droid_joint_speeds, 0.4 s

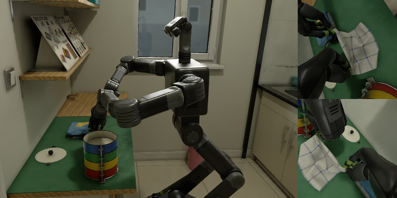R joints 92 43 -107 114 57 -49 61, 451 -90 106, -12 8 -99, 90 43 -7, 0, tips 11 52 119, 21 54 126, 4 58 127, -12 47 122, -28 50 109. L joints 83 27 -91 102 67 -73 -4, 455 61 102, 14 45 -88, -25 88 41, 0, tips 14 -39 125, 21 -51 126, 3 -47 125, -13 -47 121, -28 -49 110. Torso joints 278. Base. Camera 371 1274 700, -13 -94 -31, -99 13 3

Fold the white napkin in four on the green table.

[-0.06, -0.04, -0.01, -0.11, -0.01, 0.06, -0.04, 1.00, 0.000, 0.000, 0.000, 0.000, 0.000, 0.000, 0.000, 0.000, 0.000, 0.000, 0.000, 0.000, 0.000, 0.000, 0.000, -0.04, -0.03, -0.02, -0.11, -0.02, 0.06, -0.07, 1.00, 0.000, 0.000, 0.000, 0.000, 0.000, 0.000, 0.000, 0.000, 0.000, 0.000, 0.000, 0.000, 0.000, 0.000, 0.000, 0.000, 0.000, 0.000, 0.000]
